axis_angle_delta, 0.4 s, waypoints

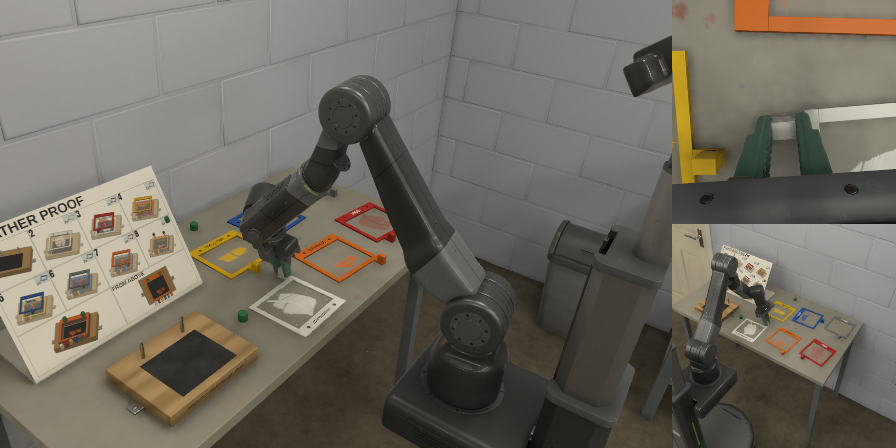R 570 -55 22, 0 -31 -95, -100 -1 0, 19. Base. Camera -179 876 863, 47 -72 -51, -82 -57 6

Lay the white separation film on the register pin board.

position: -0.1 0.5 6.4; rotation: -0.04 0.02 1.00 1.0; gripper: 0.0
base: 0.0 0.0 0.0
